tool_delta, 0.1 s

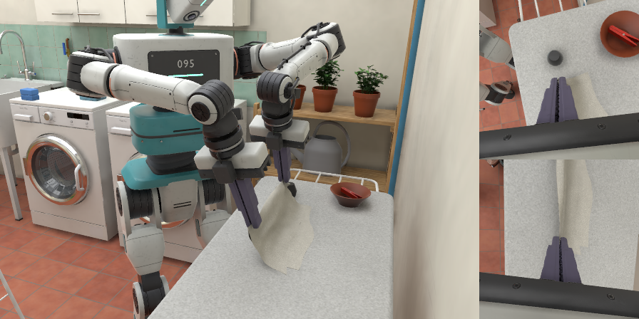R 32 384 697, 30 94 16, 88 -20 -44, 2. L 117 383 925, 16 92 36, 91 0 -42, 2. Camera 1345, 0 35 94, 100 -1 0

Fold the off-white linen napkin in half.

R491476514509497503498 L492480519500501501503
